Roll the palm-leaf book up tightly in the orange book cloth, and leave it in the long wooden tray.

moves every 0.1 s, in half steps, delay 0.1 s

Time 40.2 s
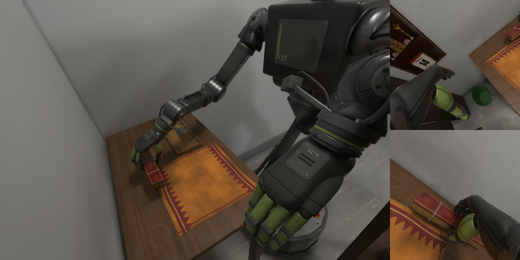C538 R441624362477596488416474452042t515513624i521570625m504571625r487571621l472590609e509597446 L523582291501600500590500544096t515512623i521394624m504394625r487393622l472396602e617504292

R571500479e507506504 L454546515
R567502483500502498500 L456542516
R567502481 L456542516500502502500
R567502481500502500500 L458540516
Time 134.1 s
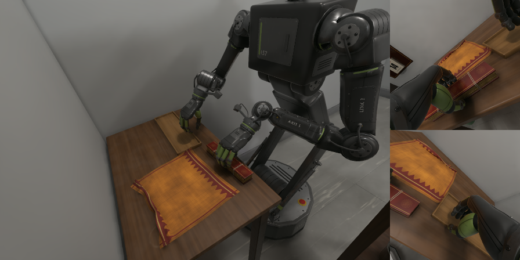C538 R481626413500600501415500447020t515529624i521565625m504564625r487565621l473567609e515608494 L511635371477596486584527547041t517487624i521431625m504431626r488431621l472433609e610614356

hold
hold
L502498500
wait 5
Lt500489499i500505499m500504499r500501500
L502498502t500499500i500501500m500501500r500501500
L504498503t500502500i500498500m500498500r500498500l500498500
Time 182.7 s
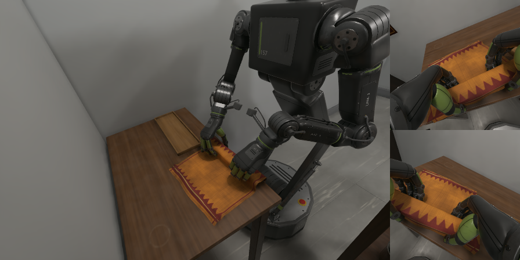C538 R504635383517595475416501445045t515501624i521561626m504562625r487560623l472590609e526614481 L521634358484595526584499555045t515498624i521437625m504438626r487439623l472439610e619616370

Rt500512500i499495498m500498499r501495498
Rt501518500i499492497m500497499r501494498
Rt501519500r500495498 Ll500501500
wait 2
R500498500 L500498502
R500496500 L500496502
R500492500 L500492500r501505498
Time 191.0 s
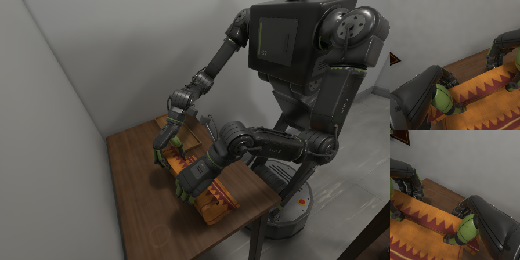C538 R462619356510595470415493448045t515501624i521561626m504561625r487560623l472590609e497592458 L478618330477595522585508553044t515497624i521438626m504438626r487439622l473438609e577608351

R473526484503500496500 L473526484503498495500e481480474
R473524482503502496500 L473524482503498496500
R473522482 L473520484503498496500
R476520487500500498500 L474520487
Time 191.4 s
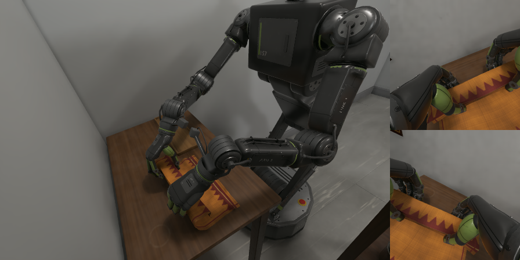C538 R456626352513595472415497448045t515501624i521560626m504561625r487560623l472590609e496589451 L472625326481595524585504553044t515497624i521438626m504438626r487439622l473438609e573604347

R478518489501500496500 L476518487503500496500
R480516490 L478514487
R482510490502502498500e493470472 L480512490500498498500
R485508491 L484510491500498498500
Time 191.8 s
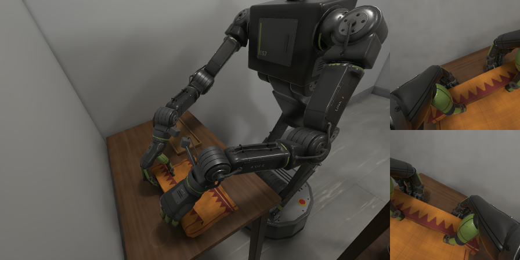C538 R450631348516595473415499447045t515501624i521561626m504561625r487560623l472590609e497585445 L466629323483595526585501553044t515497624i521438626m504438626r487439622l473438609e567601346

R487504493 L487504491e487482485
R491504496500500500500e496478481 L491504494
R495500497 L495500497e493486486
R496498501 L498498502500498498500
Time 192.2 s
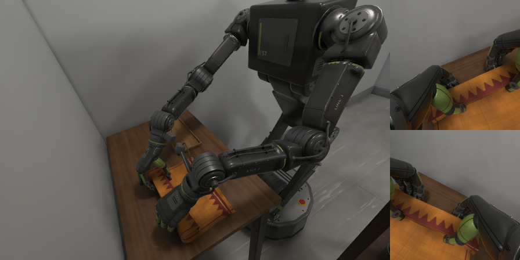C538 R447633346516595474415500447045t515501624i521561626m504561625r487560623l472590609e495580441 L463631321484595526585500553044t515497624i521438626m504438626r487439622l473438609e564598344

R500498502e496488491 L500498500
hold
hold
hold
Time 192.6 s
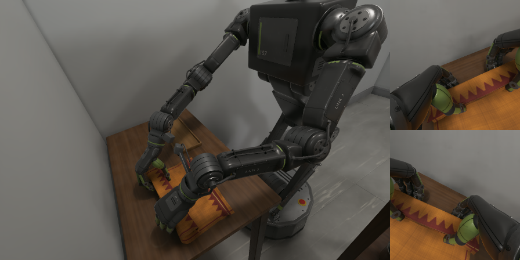C538 R447633346516595474415500447045t515501624i521561626m504561625r487560623l472590609e495578440 L463632321484595526585499553044t515497624i521438626m504438626r487439622l473438610e564596343

hold
hold
R503494507 L503496505
hold
hold
L502496500
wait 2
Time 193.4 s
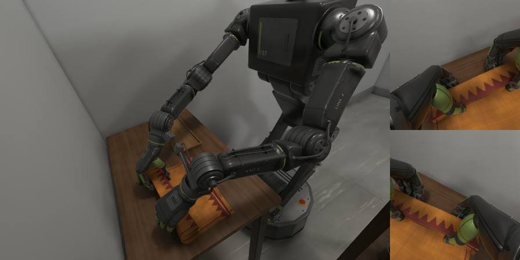C538 R447632346516595474415500447045t515501624i521561626m504561625r487560623l472590609e494578441 L463632321484595526585499553044t515497624i521438626m504438626r487439622l473438610e564597343

R500498502 L500496500
R498500502 L498498500
R498502502e498486487 L496502499
R496504501 L496502497
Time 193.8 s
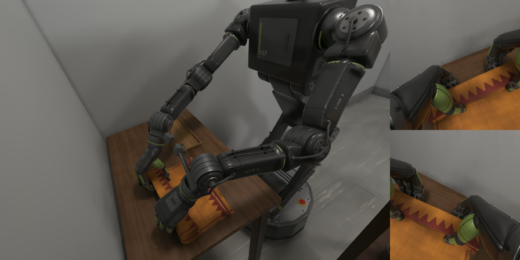C538 R447633346517595474415500447045t515501624i521561626m504561625r487560623l472590609e495578440 L463632320484595526585499553044t515497624i521438626m504438626r487439622l473438610e564596343

R496504501 L496502497
R496504501e501486484 L496504499
R496502501 L496502499
R496502501 L496500499
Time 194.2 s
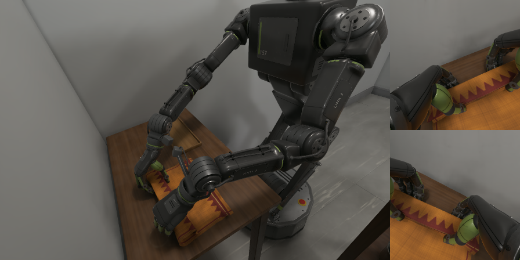C538 R445634345516595474415500447045t515501624i521561626m504561625r487560623l472590609e495575438 L462633320484595526585499553044t515497624i521438626m504438626r487439622l473438610e563595343

R498504502 L496500497
R498502502e502486482 L496498497
R498502500 L496498499
R498500502 L498498500
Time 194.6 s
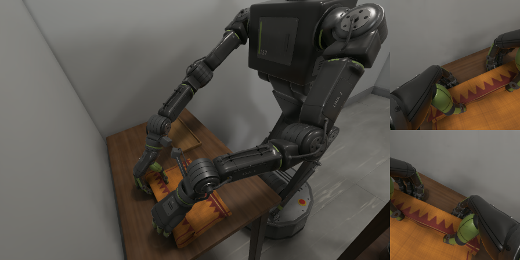C538 R444635345516595474415500447045t516501624i521560626m504561625r487560623l472590609e495572435 L461634319484595526585499553044t515497624i521438626m504438626r487439622l473438609e561594343

hold
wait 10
R501496504
hold
hold
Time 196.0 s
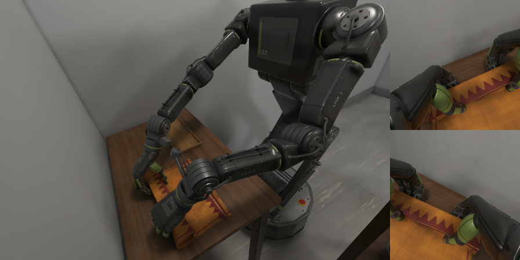C538 R444635344517595474415500447045t515501624i521560626m504561625r487560623l472590609e495571434 L460634319484595526585499553044t515497624i521438626m504438626r487439622l472438610e561594343

hold
R503498505
R503496505
hold
hold
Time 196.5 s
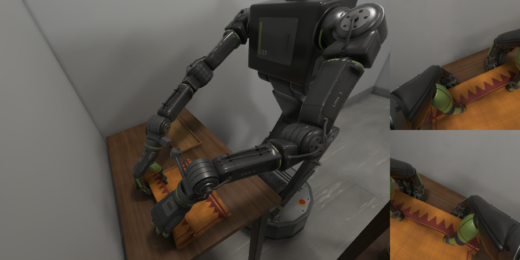C538 R444635344516595474415500447045t515501624i521560626m504561625r487560623l472590609e495572435 L460634319484595526585499553044t515497624i521438626m504438626r487439622l472438610e561594343

hold
R501498504500500500500t500517500i499493498m500499499r501497499 L502498502500500500500t500480499i499506498m500506498r500502499l500501500
R502500502t500510501i500506501m500510502r500509501l500503499 Lt500489501i500493501m500493501r500490501l499491501
R502502502t500499501i500527502m500528502r499525501l500507497 Lt500502501i500474502m500477501r499473501l497475500
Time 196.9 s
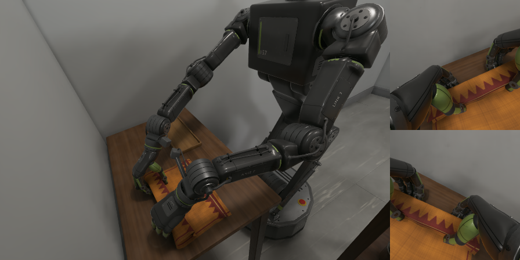C538 R444635344517595474415501447045t515501624i521561626m504561625r487560623l472591609e495572434 L460634319484595527585499553044t515497624i521438626m504438626r487438622l472438610e561594343

Rt500492500i500535500m500534501r498536499l501506498 L500498500t500509500i500466500m500465499r500466500l498469497
Rt499488499i500532497m501525499r499529498 Lt500514499i500470498m500471498r501475499l499476496
Ri500517497m501515498r501516498l500503498 L499496504t500509499i500485497m500482497r501485498l502487496
Rt500497500i500506499r502507498l500504498 Li500495499m500494499l503495498
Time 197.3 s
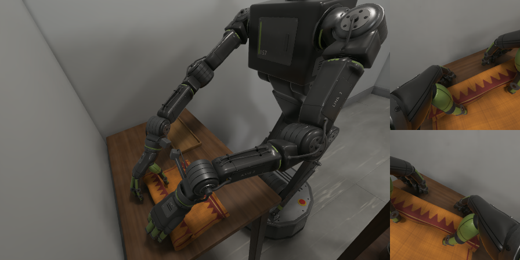C538 R444636344517595474415501447085t515495624i521597626m504595626r486595623l472596606e496571433 L460634318484595527585499553086t515504624i521403626m504404626r487405623l470406607e561594343

Lr500496499l502496498
Ll500497498
R505496505r500501500 L503496505
R507494505e493494505 L505496505l500499500
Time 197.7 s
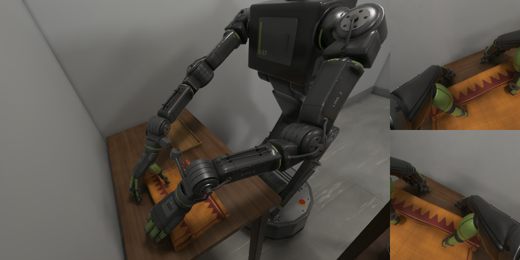C538 R444636344516595474415500447091t515494625i521600626m504600625r488600621l472600604e496571433 L460634319484595527585499553091t515506624i521401625m504400625r488400622l472401605e561594343

R509492508 L507494505l500499500
R506488509 L507490505
R509486508 L507484505
R507478505e486486511 L505476503
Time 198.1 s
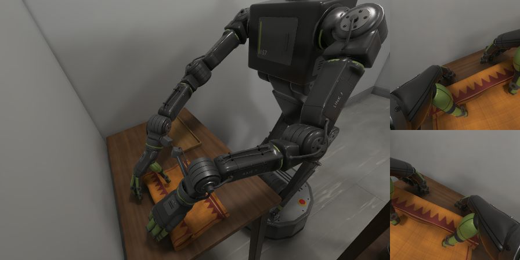C538 R445634345516595474415500447091t515494625i521600626m504600625r488600621l472600604e494571436 L461633319484595527585499553090t515506624i521401625m504400625r488400621l472400605e562594343

R507472505 L505470503
R507470507 L505466505
R509470508500500498500 L509468508
R512472511 L513472509
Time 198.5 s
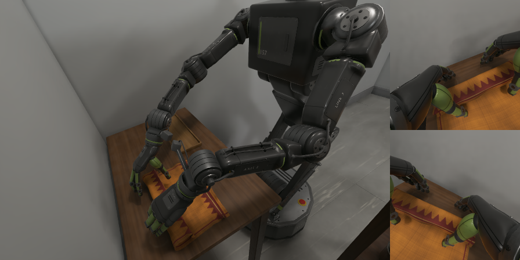C538 R446629345516595474415500448091t515494625i521600626m504600625r488600621l472600604e490569440 L462627320484595526585499553090t515506624i521401625m504400625r488400621l472400605e563594342

R518476510 L518478512
R518482510e487494516 L518484512
L511490508
R503496505
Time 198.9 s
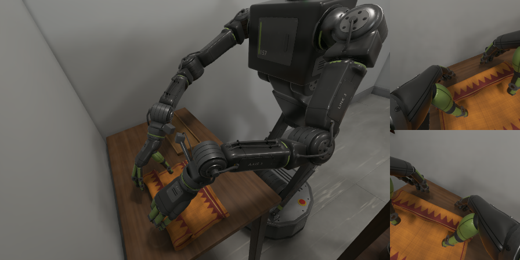C538 R449625347517595474415501448091t515494625i521600626m504600625r488600621l472600604e487568445 L466623321484595526585499553090t515506624i521401625m504400625r488400621l472400605e566596341

hold
hold
hold
hold
Le492500511
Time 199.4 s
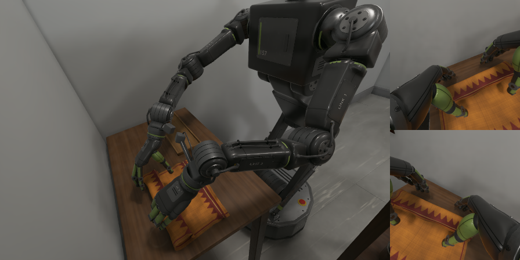C538 R449625347517595475415501448091t515494625i521600626m504600625r488600621l472600604e486568445 L466623322484595527585499553090t515506624i521401625m504400625r488400621l472400605e566596341

Le485504526
L500498502e481508535
Le481508533
hold
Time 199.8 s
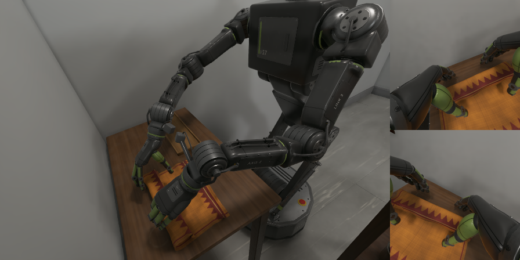C538 R449625347517595475415501448091t515494625i521600626m504600625r488600621l472600604e486567445 L466623321484595527585499553090t515506624i521401625m504400625r488400621l472400605e563597346

hold
hold
L502498502
R502496502e507512497
Re515526495
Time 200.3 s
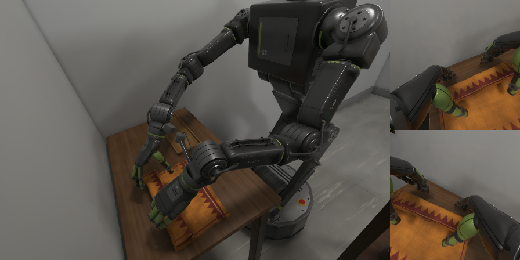C538 R449625347517595475415501448091t515494625i521600626m504600625r488600621l472600604e486567445 L466623321484595527585499553090t515506624i521401625m504400625r488400621l472400605e562598348

Re520532494 L502496502
Re522530492
Re522528490
Re525526489
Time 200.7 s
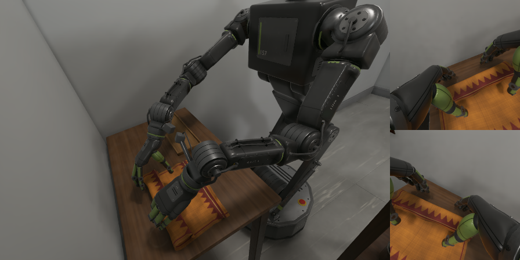C538 R449625347517595475415501447091t515494625i521600626m504600625r488600621l472600604e490574445 L466623322484595527585499553090t515506624i521401625m504400625r488400621l472400605e562598348

Re525526487
Re525524485
Re528522483
hold
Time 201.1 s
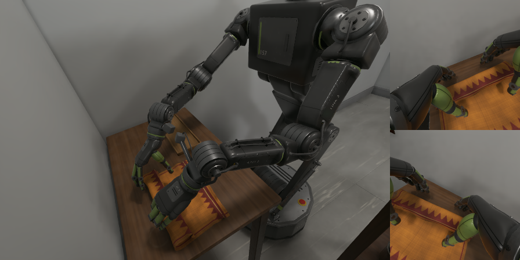C538 R449625347517595475415501447091t515494625i521600626m504600625r488600621l472600604e495580442 L466623322484595527585499553090t515506624i521401625m504400625r488400621l472400605e562598348

Re510504492
hold
hold
hold
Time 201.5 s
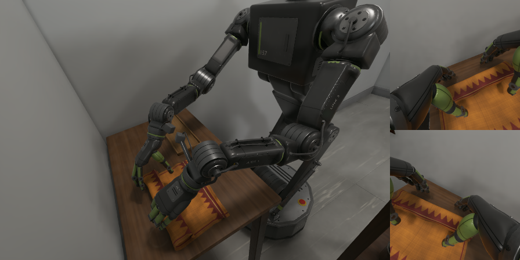C538 R449625347517595475415501447091t515494625i521600626m504600625r488600621l472600604e498582441 L466623321484595527585499553090t515506624i521401625m504400625r488400621l472400605e562598348

R503496505t500511500i500489500m500488500r500488500l500494503 L504496503t500487500i500512500m500512500r500512500l500510504
R505496507502500502500 L505496503498502500500
R510496512504498503500t500510499i500490499m500488500r500488500l500493503e491498513 L514498503494502499500t500488500i500511500m500512500r500512500l500511503e511498486
R517496518505496503500t500509499i500491499m500488500r500488500l500490503 L520498504493502496500t500489500i500511500m500512500r500512500l500512500
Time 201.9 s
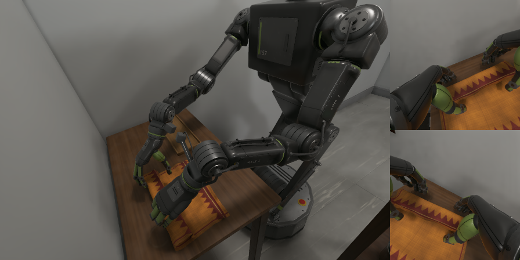C538 R450625348516596476415501447071t515503625i521589626m504589625r488590622l472595607e498583441 L466623322485595526585500552068t515495624i521411626m504411625r488410621l473412609e563598348

R522496525507496505500t500511500i500489500m500488500r500488500l500490502 L527496505493504495500t500488500i500511500m500512500r500512500
R527498530509496508500t500512500i500488500m500488500r500488500l500485501 L533496507491506494500t500488500i500511500m500512500r500512500
R529496530511494508500t500511500i500488500m499488500r500488500l500488500e495510526 L537496507487506493500t500490500i500512500m500512500r500512500l499508499
R531498531511494506500t500510500i500489500m499495500r500495500l500489500 L539498510487506493500t500491500i500506500m500505500r500505500l499505500
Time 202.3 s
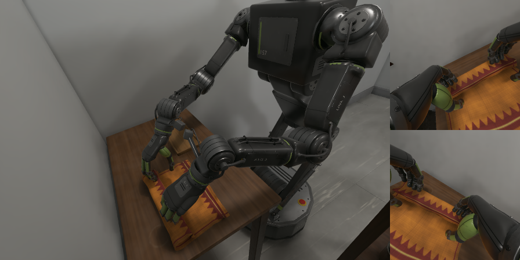C538 R455625353512598482417500445046t515515624i521577625m504575625r488576622l472580610e497585447 L473623322489598519587500550043t515482624i521424626m504425626r488424622l473422609e568600346

R528498532511494506500t500509500i500495500m500495500r500495500l500496500 L541498510489506494500t500498500i500506500m500506500r500505500l500506500
R528500532513496509500t500502500i500496500m500497500r500497500l500495500 L541498508489508494500t500497500i500503500r500503500l500503500
R531500531513496509500t500503500 L539500508487508493500i500503499m500502499e531508488
R531502531511496506500t500502499i500497499 L541504508487506493500t500493499i500505499m500502499
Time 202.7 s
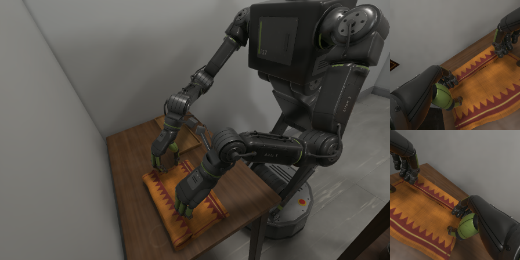C538 R461625360506599491419500442030t515524624i521569625m504569626r488569622l472572609e496588452 L482623323495599510589500545030t515477625i521431626m504432626r488431622l473429609e575603345

R529506530511496506500t500502500i500499500 L541508510489506494500t500498500i500502500m500501500
R527508530509496506500t500504499i500498499m500499499 L538510512491506496500t500495499i500503500m500502500
R527514528507496505500t500499501i500502501m500500499 L536516513493506496500t500501500i500498500m500499500
R524518523t499500500i500501500m500501500 L530520512495504497500i500498500m500499500
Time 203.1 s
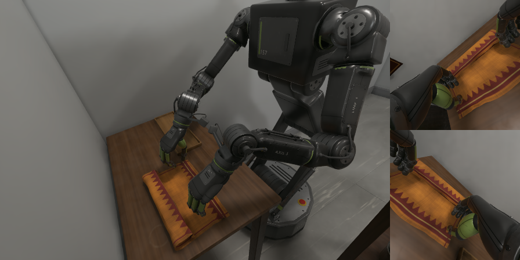C538 R467627366501600498421500439025t515527624i521566625m504567625r488568622l472570609e497591457 L491626325498600502591501541023t515472624i521435625m504433625r488432622l472429609e583605343

R519520516502498500500m500501501 L520522510
R512522511502500500500 L513522507498502500500
R507516505 L507516505
R507514504 L505512505
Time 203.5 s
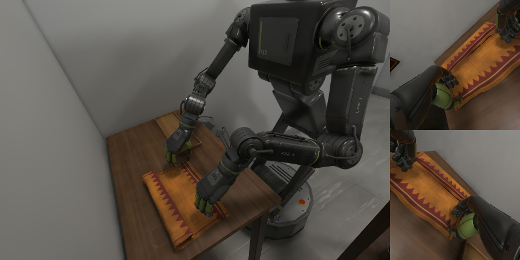C538 R470632369500600500421500439027t515526624i521568625m504568626r488568622l472570609e499594460 L495631326500600500592501539026t515474624i521432625m504432625r488432622l472429609e588607345

R505508503 L504506503
L504502503
R502498502
hold
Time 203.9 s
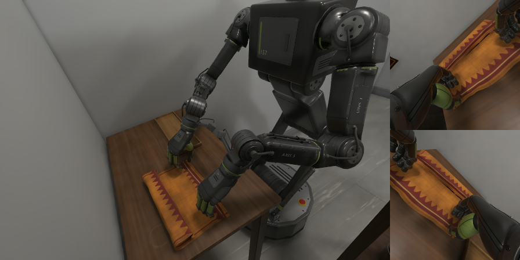C538 R471633370500600500421500439027t515526624i521568625m504568626r488568622l472570609e499595461 L495632327500600500592501539026t515474624i521432625m504432625r488432622l472429609e590608345

hold
hold
hold
R500498502
hold
R500498500
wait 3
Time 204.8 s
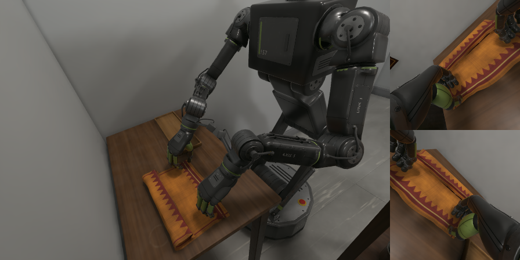C538 R471633369500600500421500439027t515526624i521568625m504568626r488568622l472570609e499595460 L495632327500600500592501539026t515474624i521432625m504432625r488432622l472429609e590608345

R502500502 L500500502
R500502502 L500502502
R500506502500498502500 L500506500
R502508502 L498510500500500498500
R502510502 L498510500
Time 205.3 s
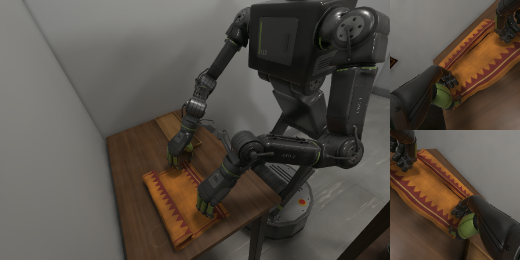C538 R471634369500600500421500438027t515526624i521568625m504568626r488568622l472570609e500595461 L495633326500600500592501539026t515474624i521432625m504432625r488432622l472429609e590608345

R502510502 L498508500
R502506502 L500506502
R502502502 L500504502
R502500502
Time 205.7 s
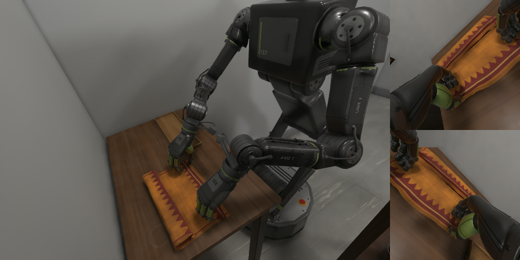C538 R471637369499600500422500438027t515526624i521568625m504568626r488568622l472570609e500596461 L495636326500600500592500539026t515474624i521432625m504432625r488432622l472429609e589608346

hold
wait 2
R500500502 L502498502
R500502502 L502502502
R502504502 L502504502
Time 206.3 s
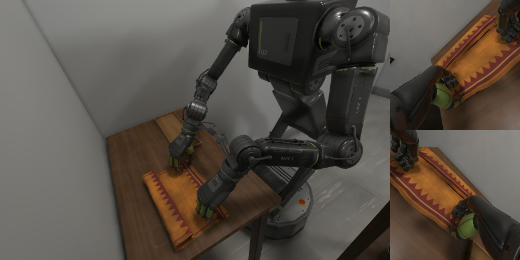C538 R471637369499600500422500438027t515526624i521568625m504568626r488568622l472570609e500596461 L495636326500600500592500539026t515474624i521432625m504432625r488432622l472429609e589608346

R502504502 L502504502
R502504502 L500502502
R502504502t501500500 L500504502
hold
